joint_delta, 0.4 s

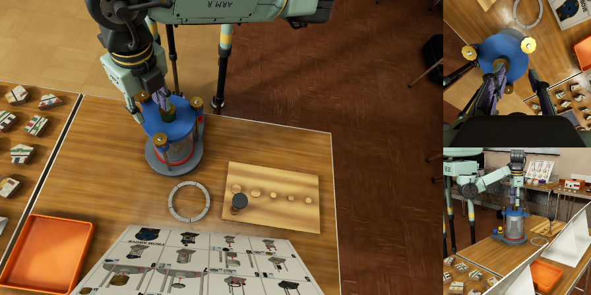R joints -63 109 64 116 61 103 69, 603 -2 1019, 0 0 -100, 78 -63 0, 45. Torso joints 615. Base. Camera 883 134 1457, -43 4 -90, -8 99 8

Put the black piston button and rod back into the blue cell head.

R515502538431535502506500 B500500500
